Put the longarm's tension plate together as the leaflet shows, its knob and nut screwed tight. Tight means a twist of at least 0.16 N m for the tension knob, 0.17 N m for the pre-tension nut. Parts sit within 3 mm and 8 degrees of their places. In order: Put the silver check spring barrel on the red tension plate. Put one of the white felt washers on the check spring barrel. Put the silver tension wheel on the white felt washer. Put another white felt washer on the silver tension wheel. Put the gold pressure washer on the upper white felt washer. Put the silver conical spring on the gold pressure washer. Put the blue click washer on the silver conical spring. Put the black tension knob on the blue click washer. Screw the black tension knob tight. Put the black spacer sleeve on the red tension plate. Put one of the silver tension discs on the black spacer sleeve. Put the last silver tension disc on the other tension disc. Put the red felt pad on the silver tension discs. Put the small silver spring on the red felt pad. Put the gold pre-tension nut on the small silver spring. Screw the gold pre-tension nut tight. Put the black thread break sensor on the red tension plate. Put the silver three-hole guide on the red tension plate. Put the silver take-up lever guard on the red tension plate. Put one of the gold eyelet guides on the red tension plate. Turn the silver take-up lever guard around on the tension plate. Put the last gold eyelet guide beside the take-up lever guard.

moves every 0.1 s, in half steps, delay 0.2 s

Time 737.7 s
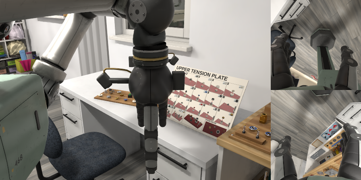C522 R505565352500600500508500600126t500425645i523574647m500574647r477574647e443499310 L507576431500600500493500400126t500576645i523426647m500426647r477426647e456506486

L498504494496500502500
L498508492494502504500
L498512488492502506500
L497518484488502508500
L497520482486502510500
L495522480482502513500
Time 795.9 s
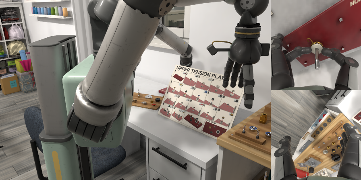C522 R570565408500600500512500599126t500425645i523574647m500574647r477574647e506499368 L576650622500600500488500599022t500522629i523417643m500483631r477417643e521537579

Lt500502500m500498500
Lt500505500i500491495m500493500r500491495
Lt500508501i500487491m500491500r500486491
Lt500506500i500487491m500492500r500485490
Lt500503500i500489492r500489492
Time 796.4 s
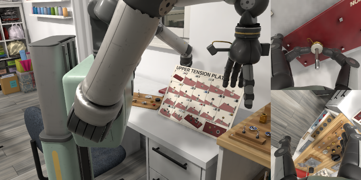C522 R570565408500600500512500599126t500425645i523574647m500574647r477574647e506499368 L576650622500600500489500599027t500525629i523415642m500480631r477415642e521537579

Li500492494r500493495
hold
Li500498498r500499499
Lr500498498
hold
Li500497497
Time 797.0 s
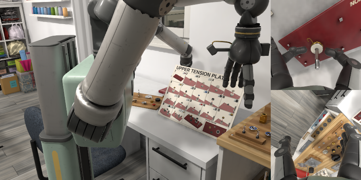C522 R570565408500600500512500599126t500425645i523574647m500574647r477574647e506499368 L576650622500600500488500599040t500530629i523400631m500472631r477399631e521537579

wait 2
L498490498
L498480498
L498468498
L498460498
L498456498
L498460498
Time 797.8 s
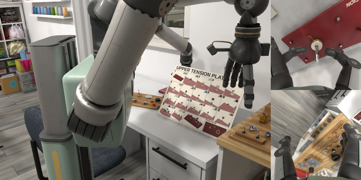C522 R570565408500600500512500599126t500425645i523574647m500574647r477574647e506499368 L576646622500600500489500599040t500530629i523400631m500472631r477399631e521535579

L498468498
L498478498
hold
L498494500
hold
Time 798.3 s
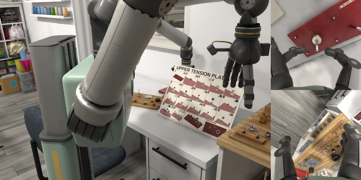C522 R570565408500600500512500599126t500425645i523574647m500574647r477574647e506499368 L576638622501600500489500599040t500530629i523400631m500472631r477399631e519531577

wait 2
Lt500505505i500501500m500495505r500501501
Lt500517514i500510507m500481514r500509507
Lt500533516i500515510m500465515r500520512
Lt500538510i500517510m500462509r500519512
Lt500527503i500511505m500475502r500518508
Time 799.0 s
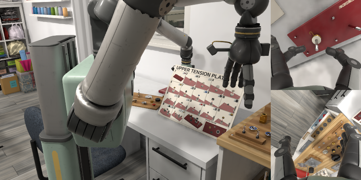C522 R570565408500600500512500599126t500425645i523574647m500574647r477574647e506499368 L576638623500600500488500599053t500535635i523405635m500465638r477402633e519530576

Lt500517499i500504501m500489499r500510505
Li500499498
Lt500503499i500496497m500499500r500502501
Lt500498500i500501498m500502500r500503500
L490496498t500494500i500504498m500506500r500506500
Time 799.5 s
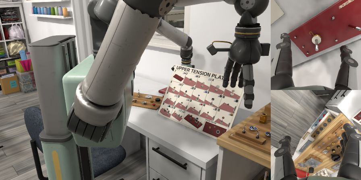C522 R570565408500600500512500599126t500425645i523574647m500574647r477574647e506499368 L576638623500600500489500599126t500575645i523427649m500427647r477425646e519530576

L480496499t500492500i500508498m500509500r500508500
L468492501t500490500i500508498m500510500r500509500
L456490502t500490500i500508499m500510500r500510500
L446488504t500492499i500509499m500510500r500510500
L438486504t500494500i500509500m500511500r500511500
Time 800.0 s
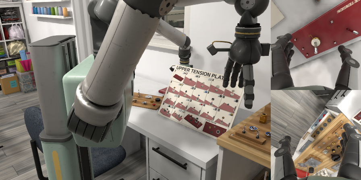C522 R570565408500600500512500599126t500425645i523574647m500574647r477574647e506499368 L573637623500600500489500599113t500567646i523436647m500436647r477435647e516529577

L434486504t500494500i500510500m500511500r500511500
L434486504t500494500i500511500m500511500r500511500e464478495
L434488504t500492499i500511500m500511500r500511500
L434488504t500492499i500511500m500510500r500511500
L434490500t500491500i500505500m500505500r500505500
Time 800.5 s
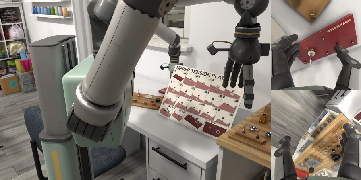C522 R570565408500600500512500599126t500425645i523574647m500574647r477574647e506499368 L557635624501600500489500599087t500557646i523451647m500453647r477451647e504523578

L436494498t500491500i500505500m500504500r500505500
L438500494t500490500i500504500
L438504490t500501500i500501500m500501500r500501500
L436506488t500497500i500504500m500504500r500504500
L435508486i500501500m500501500r500501500
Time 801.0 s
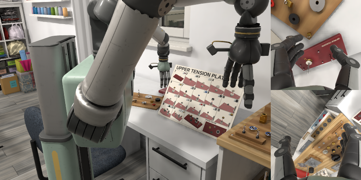C522 R570565408500600500512500599126t500425645i523574647m500574647r477574647e506500368 L540633625501600500488500599065t500545645i523461647m500462647r477462647e492518576

L434508488t500496500
L435510486t500495500
L444518488t500498500i500501500m500501500r500501500
L456526490t500495499i500503499m500502499r500503499
L472534495t500500499i500500499m500499500r500500499
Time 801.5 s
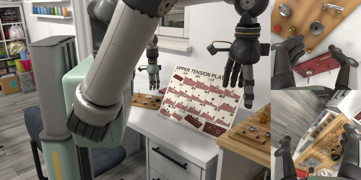C522 R570565408500600500512500599126t500425645i523574647m500574647r477574647e506500368 L522636622501600500488500599060t500541645i523463647m500464647r477463647e481515574

L488538498t500499500i500499500r500499500e511516518
L496532498
L498520498
L498508498
hold
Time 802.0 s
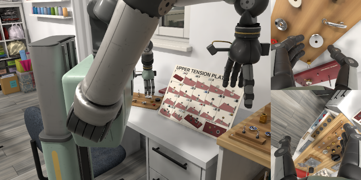C522 R570565408500600500512500599126t500425645i523574647m500574647r477574647e506499368 L516645621500600500489500599059t500539645i523463646m500463647r477464647e480518577

hold
hold
L500498500
L500500500500502500500
L498500498500504500500
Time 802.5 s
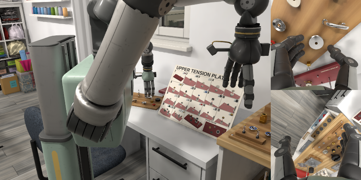C522 R570565408500600500512500599126t500425645i523574647m500574647r477574647e506499368 L516647621500600500488500599058t500539645i523463647m500463647r477463647e480518578

L498502498500506500500
L498502500500510500500
L500504500500512500500
L500506500500512500500
L500508500500514500500
